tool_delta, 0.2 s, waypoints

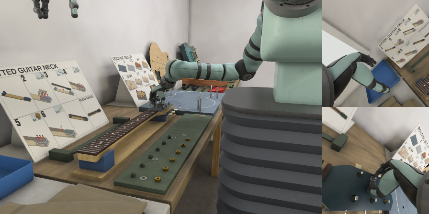R -18 285 1176, -3 100 0, -71 -2 70, 5, tips 15 25 91, 15 49 92, 6 38 54. L -227 -60 631, 0 100 0, 94 0 -34, 70, tips 12 2 105, 18 -80 105, 3 -81 105. Base. Camera 329, 0 24 97, 100 0 0

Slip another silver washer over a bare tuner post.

R500500500500500500495t500503499i501496498m500500500 L500500500t500500500i500500500m500500500 B500500500
